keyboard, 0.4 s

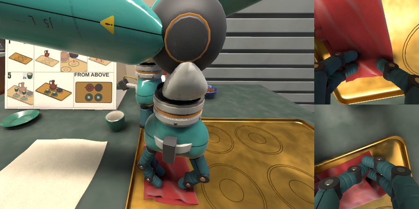R -17 235 281, 0 100 0, 33 0 94, 0, tips 0 -5 146, 12 1 146, -12 5 148. L 25 240 141, 0 100 1, 95 0 -31, 27, tips 0 23 145, 12 -22 146, -12 -21 146. Base. Head 0 30. Camera 261, 0 50 87, 100 0 0

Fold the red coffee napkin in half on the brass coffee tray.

R> d2 L> r3 z3 middle 0 -2 1
